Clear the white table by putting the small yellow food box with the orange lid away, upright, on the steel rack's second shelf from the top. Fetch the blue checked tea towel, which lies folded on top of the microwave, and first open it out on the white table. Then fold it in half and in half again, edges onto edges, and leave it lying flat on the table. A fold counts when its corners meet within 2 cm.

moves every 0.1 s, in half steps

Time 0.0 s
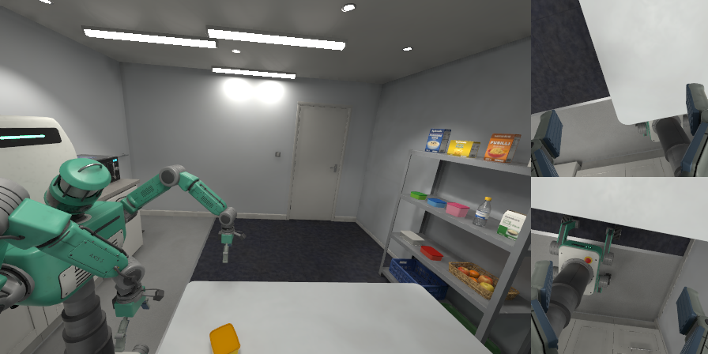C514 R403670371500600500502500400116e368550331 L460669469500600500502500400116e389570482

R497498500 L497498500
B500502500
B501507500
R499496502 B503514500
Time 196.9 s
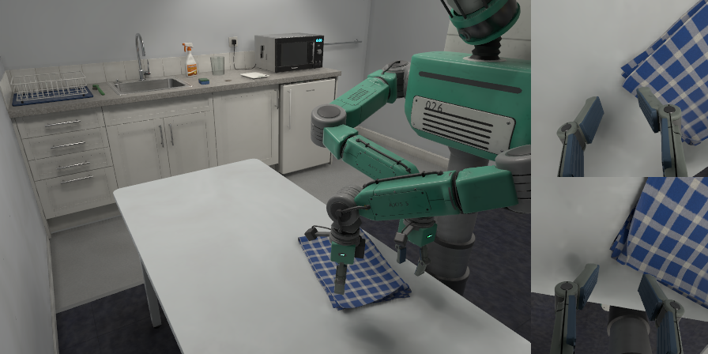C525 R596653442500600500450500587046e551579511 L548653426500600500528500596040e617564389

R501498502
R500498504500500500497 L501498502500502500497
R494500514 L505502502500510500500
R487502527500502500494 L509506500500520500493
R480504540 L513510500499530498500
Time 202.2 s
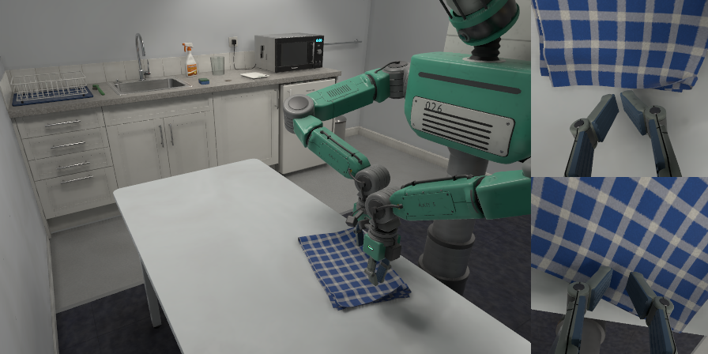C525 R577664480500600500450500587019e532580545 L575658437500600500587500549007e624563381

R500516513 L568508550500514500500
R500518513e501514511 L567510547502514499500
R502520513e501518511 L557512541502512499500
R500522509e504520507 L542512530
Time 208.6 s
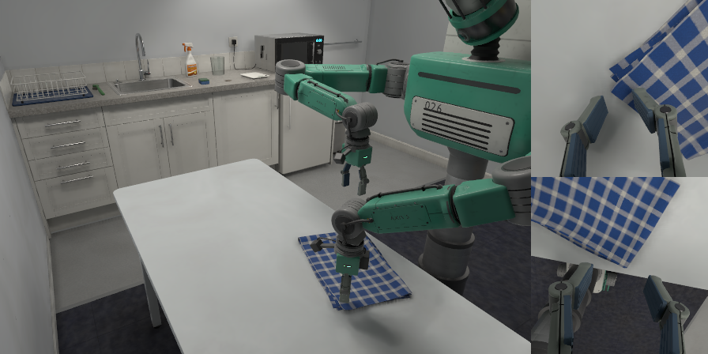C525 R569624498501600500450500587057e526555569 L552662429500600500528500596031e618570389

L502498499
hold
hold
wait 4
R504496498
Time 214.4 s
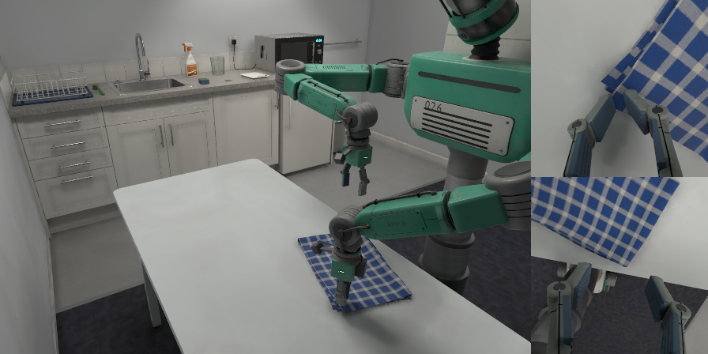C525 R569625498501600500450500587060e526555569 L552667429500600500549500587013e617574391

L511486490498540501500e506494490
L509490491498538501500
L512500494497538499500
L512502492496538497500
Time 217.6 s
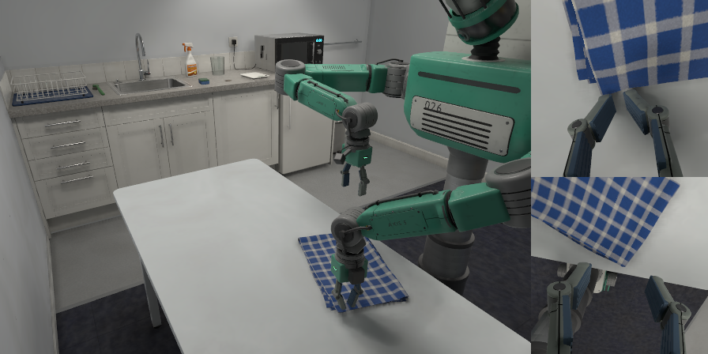C525 R569624498501600500450500587060e526555569 L554666425501600494596500527013e617573391

L538440496508490503500
L540446495508490503500
L534456496507492501500e527480466
L520474499504494500500
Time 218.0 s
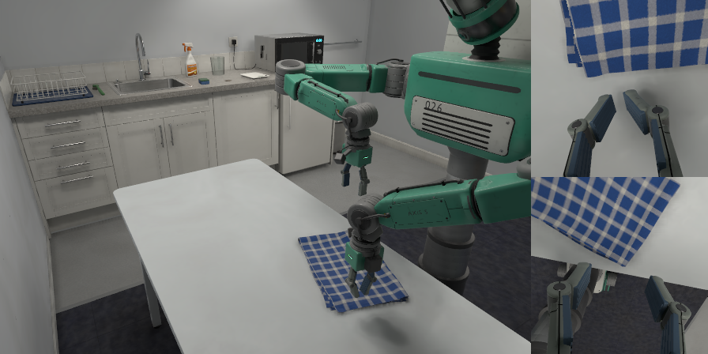C525 R570624498501600500450500587060e526555569 L561657425500600499594500533013e623565382

hold
hold
L503498501
R503498501501500502497
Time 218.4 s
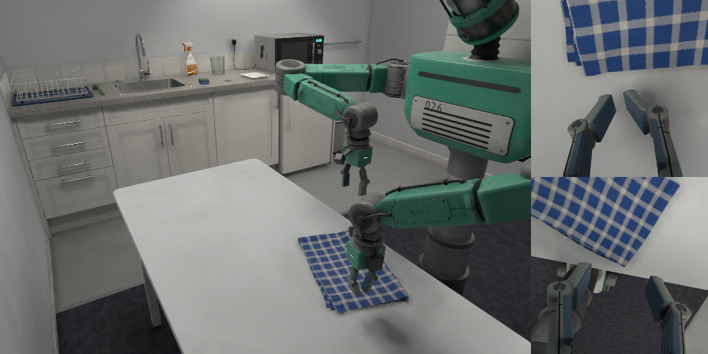C525 R569624498501600500450500587060e526555569 L561656425500600500594500534013e624565381

R507506496501502502500 L500500500500490500500
R513516491500504500500 L498502501502480499503
R519526484500506500492e498526474 L496504502502470499500
R522532482500508500487e501530470 L494506501502464499504
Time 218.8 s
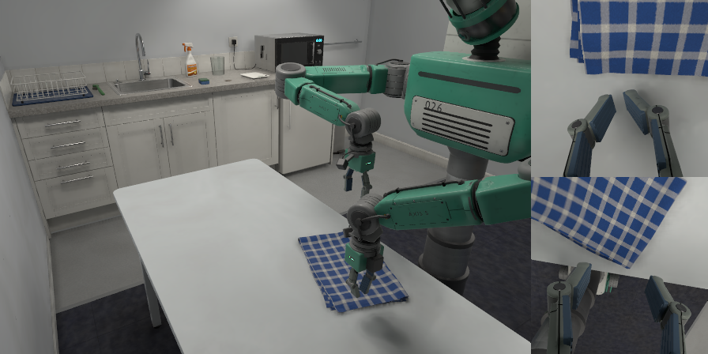C525 R572629496500600500453500588060e526557565 L560657425501600501588499548013e623565382

R524534481500510500500e502528468 L492506502502460499500
R522534482500510500483e505530466 L495508503502460499506
R521534480500510500500 L493506504503460501500
R524536481500508500495 L495508503503460501500e496516506
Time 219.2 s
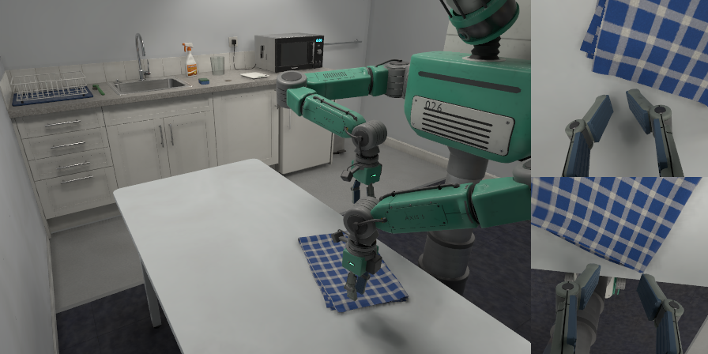C525 R576637492501600501460500591040e527563559 L558659425500600503571498571019e622567383

R524538481500508500500 L495508503502460499500e498518505
R521534480498510501495 L494506501502460499503
R521534480498510501500 L493506504502460499500
R522534482500508500496 L493506504502460499500
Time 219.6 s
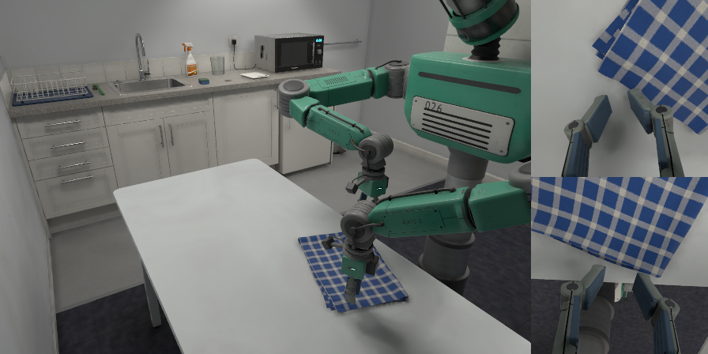C525 R580644488500600501465500594030e529569552 L556662426501600504547496588022e622569384

R524536481500508500500 L493506504502462499500
R522534482498510501495e511534474 L494506501502462499503e497516508
R522534482498510501500e514536475 L495508503502460499500
R522534482500510500495e514534475 L495508503502460499500
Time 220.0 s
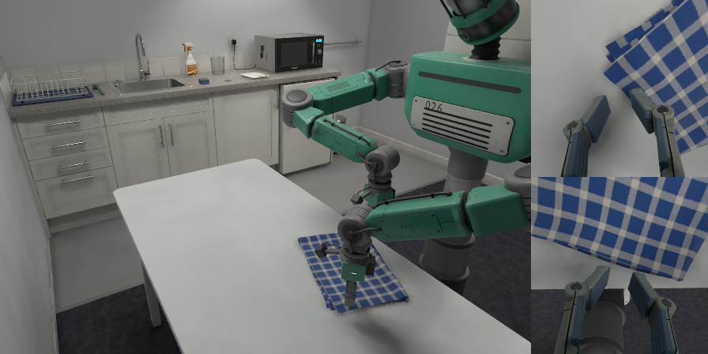C525 R584652484500600500472500596021e531575546 L555664426500600506521494598025e621571385

R524534481500508500500 L493506504502460499500
R522536482500508500496 L492506502502460499504
R522534482498510501500 L493506504503462501500
R520534483500510500500 L493506504503462501500e498516505
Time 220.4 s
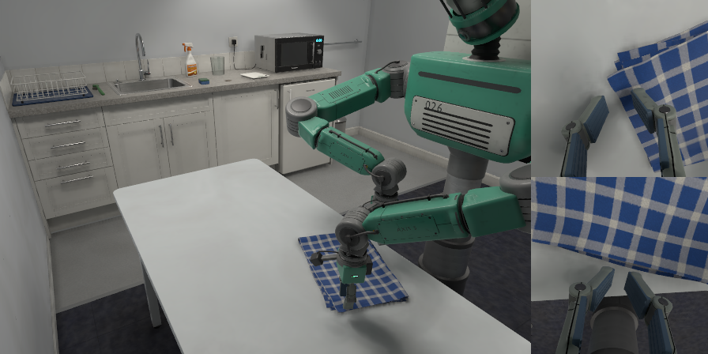C525 R589660480500600500478500598015e534581540 L553666427499600508493492599029e620572387

R518532486500508500500 L495510503502468499500
R514530488 L495516503500476500500
R508524494498502501500 L497524504500488500500
R504520498498502501497e507518501 L497528504
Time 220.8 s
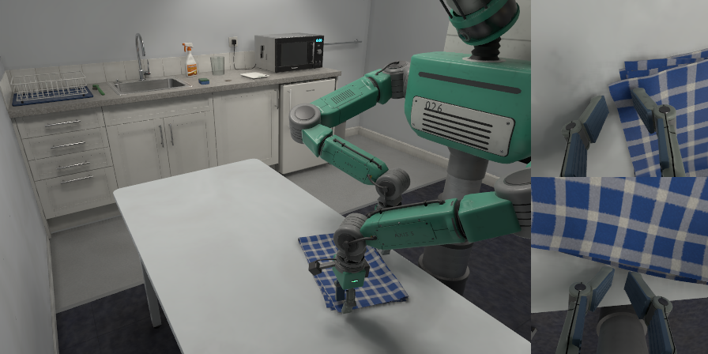C525 R591666477500600500481500598015e537586536 L551670427498600508478492597029e619576388

R501516502e505516504 L499526503
R502512504500500500500e504512503 L499518503
R501506502 L501510502
hold
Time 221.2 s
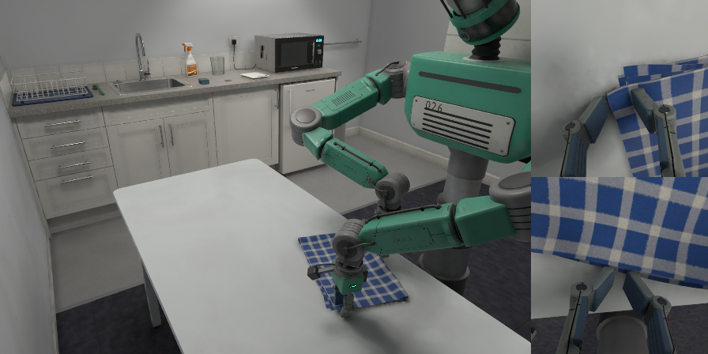C525 R591669478500600500482500598012e537588537 L551673427498600508479491597028e619578390

hold
hold
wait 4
R499498503
hold
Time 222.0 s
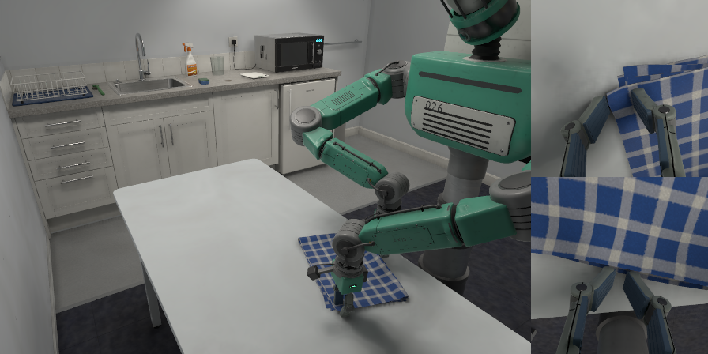C525 R591669478500600500482500598012e537588537 L551673427498600508479491597028e619578390

hold
hold
L503502501498500501493
L501502502498500501486
L502502504
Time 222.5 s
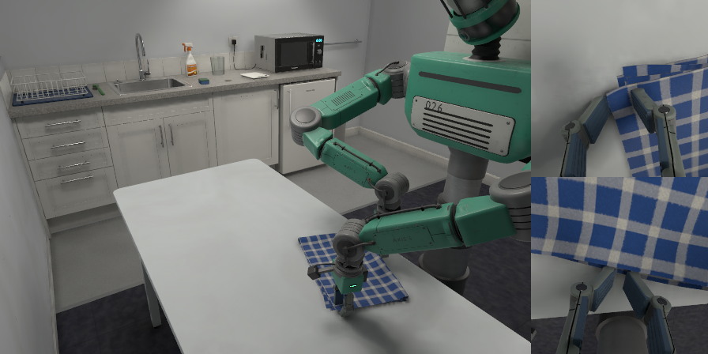C525 R591669478500600500481500598012e537588537 L551673428497600508479491597028e619578390

L501502506499500498500
R500498500 L502502508
R497498499 L501502506497500499500
L503500505492500497500
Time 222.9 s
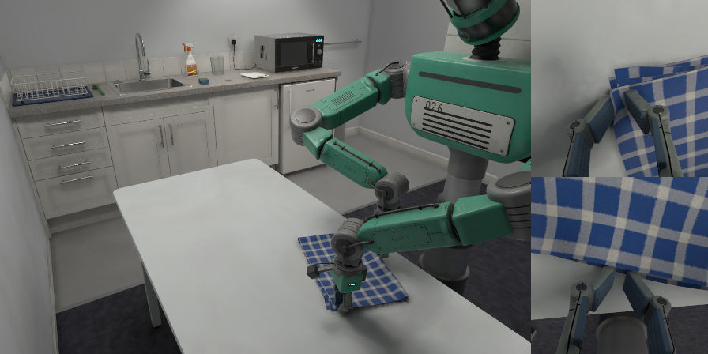C525 R590669478500600500481500598012e537588537 L551673429498600508479492597014e618578391

R500502500 L502498504485500497492
R501506502 L502498504487500497492
R502510504 L501498506495500498495
R503512501 L502500508
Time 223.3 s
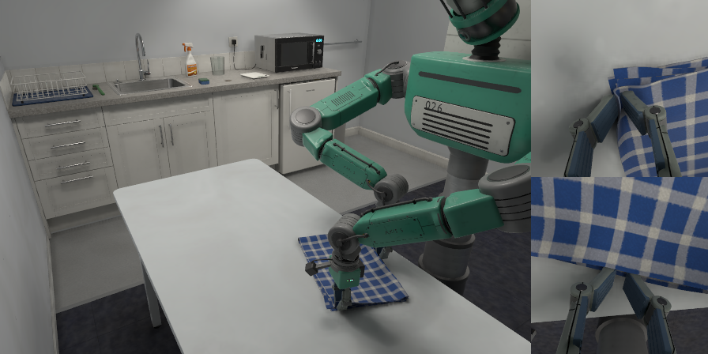C525 R590670478500600500481500598012e538589537 L550673430500600501478499598006e616577394

R503514501 L501500511
R503512501 L502498508
R501510502
R500506500 L502496504
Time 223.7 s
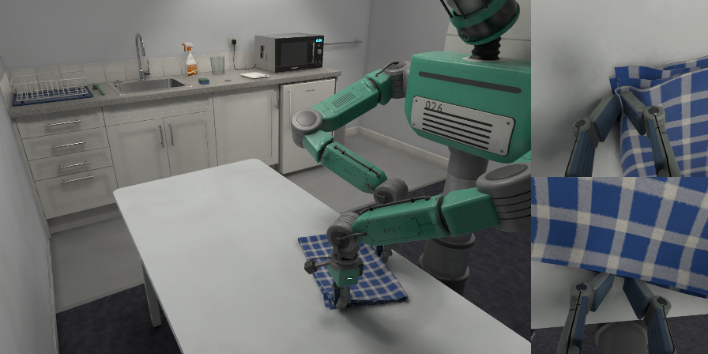C525 R590673478500600500481500598012e538590537 L550673431500600501478499598003e615577395

L502492504e501506502
L502486504
L499484503498500501490
L494482505
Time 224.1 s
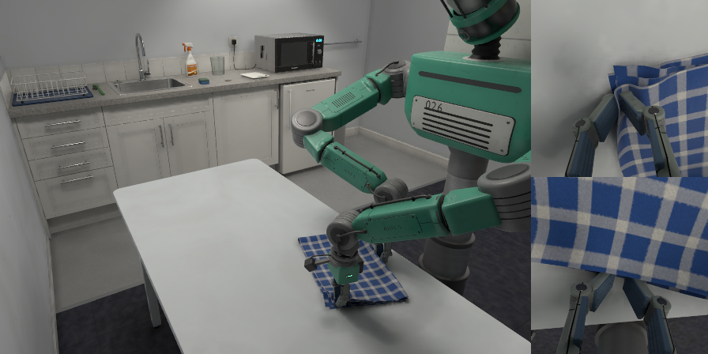C525 R590673478500600501481499598012e538590537 L550671431500600501478499598003e615576394

L490484507
L487486509
L487490509
L488494508
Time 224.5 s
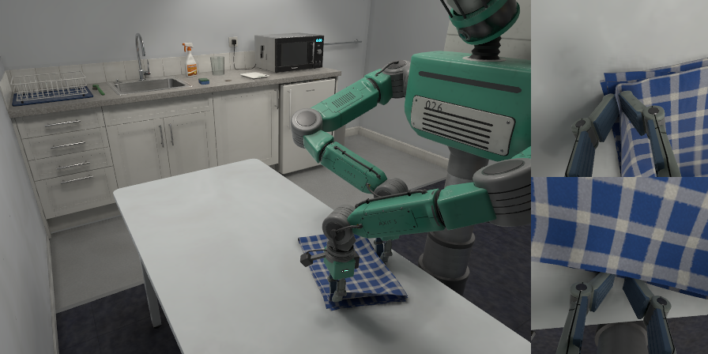C525 R590673478500600501481499598012e538590537 L547669433500600501478499598003e614575396

L491496505
L494498505
L496498505
hold
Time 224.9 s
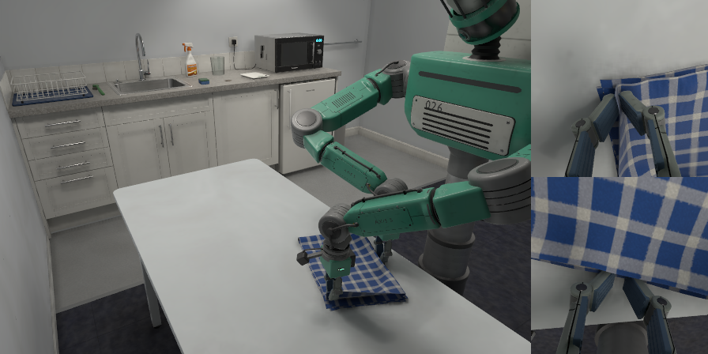C525 R590673478500600501481499598012e538590537 L545669434500600501478499598003e613575398

hold
hold
L498496501500502500500
L495498503
L492500502500502500500
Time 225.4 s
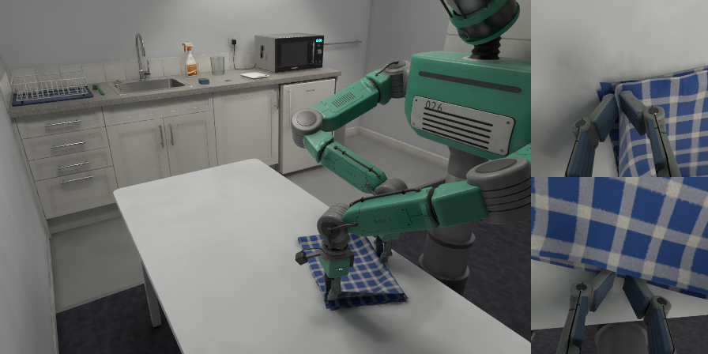C525 R590673478500600501481499598012e538590537 L545669434500600501479499598003e612576399

L493502499
L496502493
L502504490500500500511
L503502489
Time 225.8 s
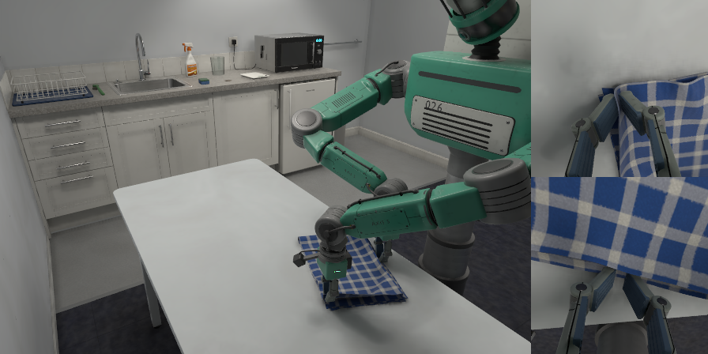C525 R590673478500600501481499598012e538590537 L543670433500600501479499598003e612577400

L503498489498502501516
L503496489
L503498489500500500500
L503500485
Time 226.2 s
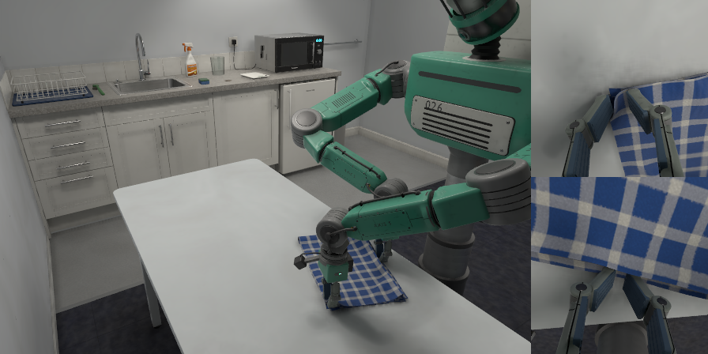C525 R590673478500600501481499598012e538590537 L544670431500600500480500598019e612576399

L503500480e509512491
L504500478
L507500478
L505500479
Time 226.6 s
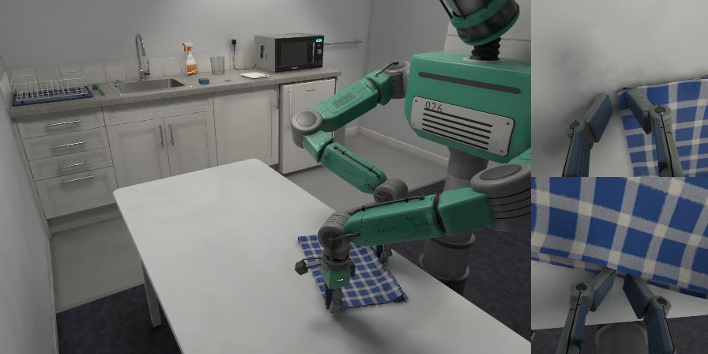C525 R590673478500600501481499598012e538590537 L544671426500600501480499598019e614578397

L504504482
L503508489
L503510496
L503508501
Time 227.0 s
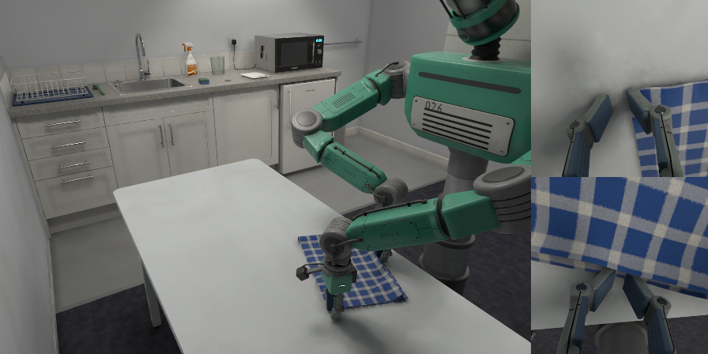C525 R590673478500600501481499598012e538590537 L545672424500600501480499598019e615578396

hold
hold
hold
R500496500 L502496499
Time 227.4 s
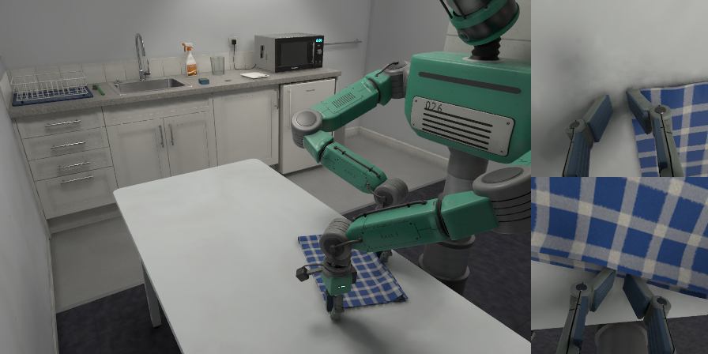C525 R590673478500600501481499598012e538590537 L545673424500600501480499598019e615579396

R501484502 L502490499
R501464502e492484506 L502468499
R501444502e489474505 L502444499500500500513
R503428501e487464502 L502426490
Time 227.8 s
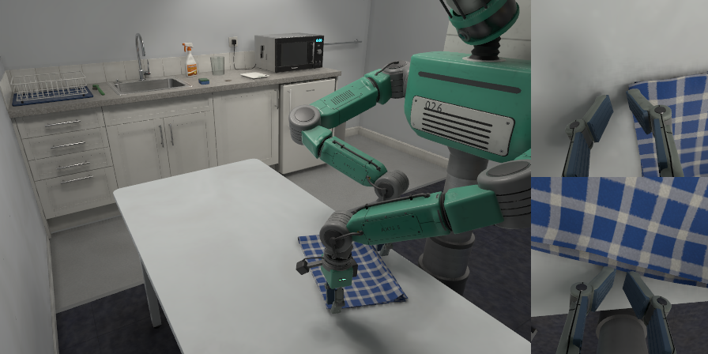C525 R590665478500600500481500598012e537587537 L545666423500600501480499598019e615575394

R502424499e487460500 L502424481500500500521
R502432499e489464501 L502430477
R501448502e492472502 L502444481
R501470502 L503466487
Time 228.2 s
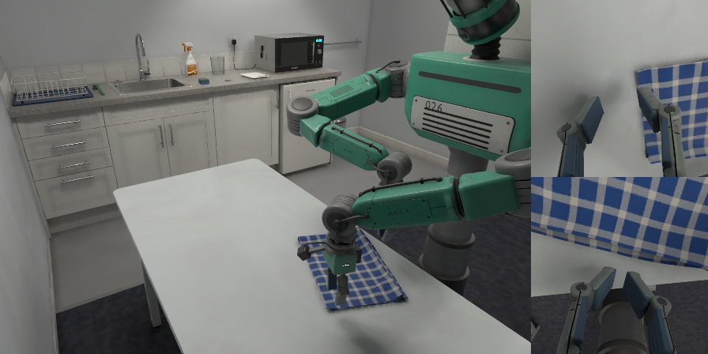C525 R590653478500600500482500598012e535580537 L544653419500600501480499598040e617566389

R501488502
hold
hold
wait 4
L500496504
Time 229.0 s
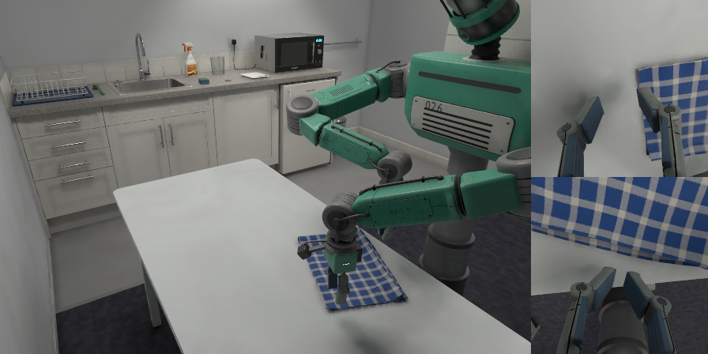C525 R590653478500600500481500598012e534579537 L545653419500600501480499598040e617566389

hold
hold
hold
R498492505500498500503 L511492499500498500500
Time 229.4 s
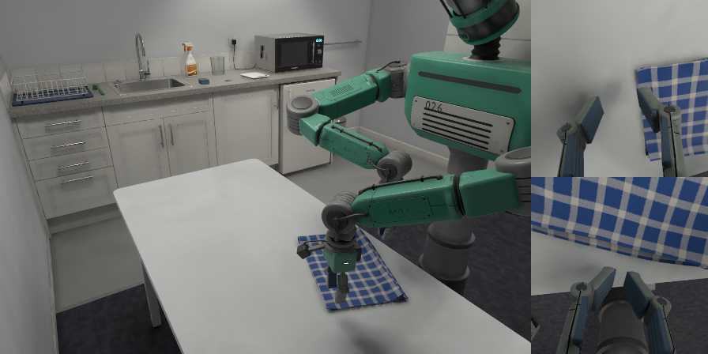C525 R590653478500600500481500598012e534579537 L544653419500600501480499598040e617566389

R492484511500496500510 L524484499500496500504
R482472518500492500500 L545472495498492501500e526482467
R475462526500488500519 L563460492498488501508e537470454
R468452534500484500500 L580450490500484500500e551464442
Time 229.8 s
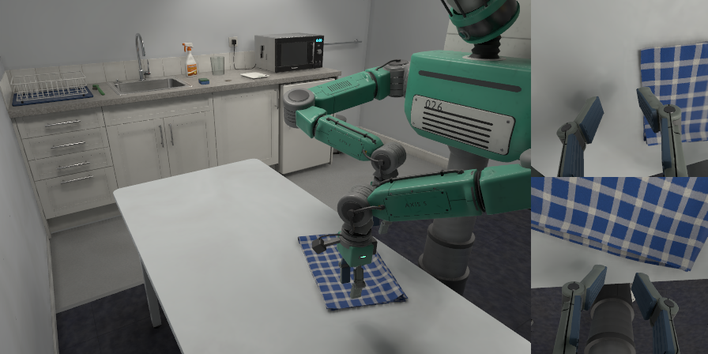C525 R586647482500600500475500597031e532574542 L554647418499600500473500596044e622561382

R464446539500482500510 L591444489500484500512e560458442
R462440540501480502500 L596442489499482498500e564456445
R462440540501480502510 L597440488499482498504e563458452
R463442541500482500500 L597442488501482497500e570462453
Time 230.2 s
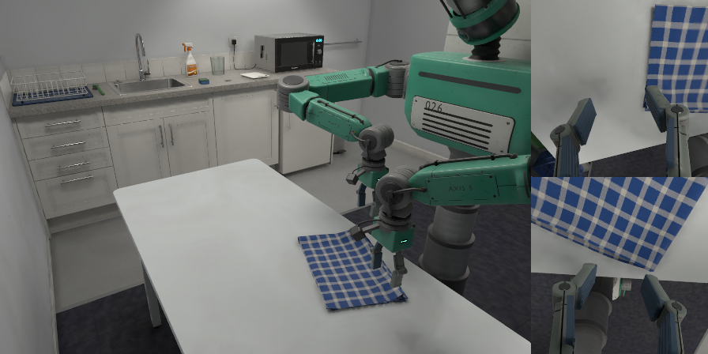C525 R578635490500600500462500592051e528565553 L573635415499600500462500592056e636552370

R460444541500482500507 L595442488501482497503e572466456
R465448536500484500500 L587448489501484497500
R471456531500486500503e495476552 L573454494499486498500
R479468524500490500500 L554466495499490498500
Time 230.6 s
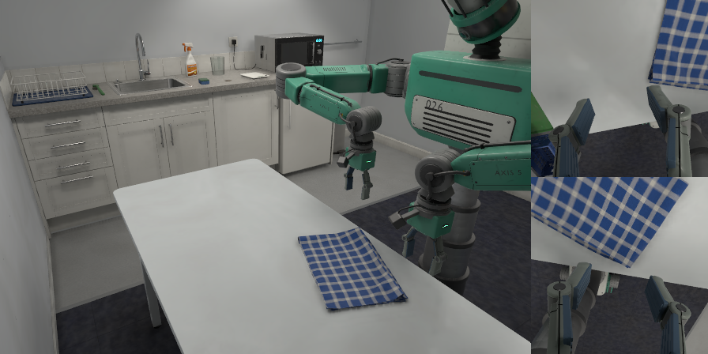C525 R571626497500600500452500588060e526557566 L590626414499600500452500588059e650545363

R486478516500492500500 L532478497499494498500
L517490498
L506494499499498498500
hold
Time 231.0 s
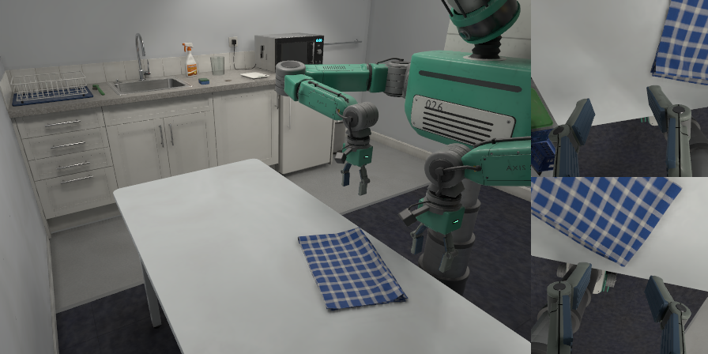C525 R570624498500600499450500586060e526556570 L593624413500600499450500587059e654543361

R501498502
L502498504
hold
hold
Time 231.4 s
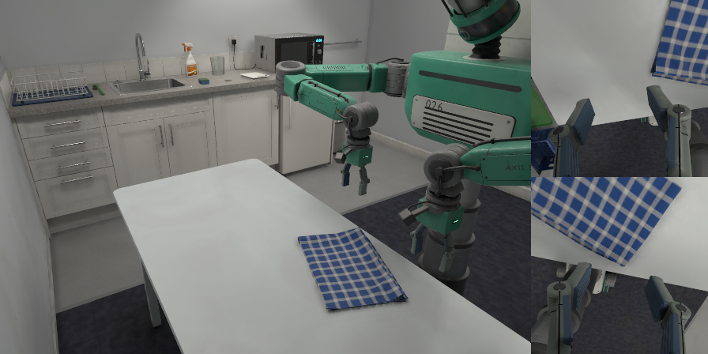C525 R569624498500600500450500586060e526556570 L593624413500600499450501587059e654543361

hold
hold
hold
hold
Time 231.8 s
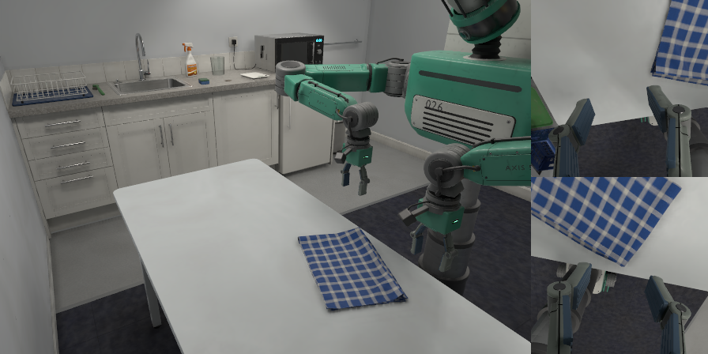C525 R569624498500600500450500586060e526556570 L593624413500600499450501587059e654543361

done
